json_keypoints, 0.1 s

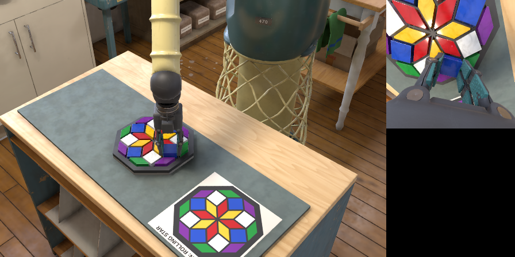R 759 -154 66, -1 0 -100, -32 95 0, 40. Base. Camera 1649 229 987, -71 -25 -66, -32 95 -1
{"arm": {"points": [759.5, -154.0, 186.5, 768.1, -182.6, 66.4, 749.0, -125.5, 66.5]}, "base": [0.0, 0.0, 0.000]}

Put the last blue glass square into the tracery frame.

{"arm": {"points": [759.5, -153.7, 182.4, 767.2, -179.2, 62.3, 750.2, -128.3, 62.4]}, "base": [0.2, 0.1, 0.000]}
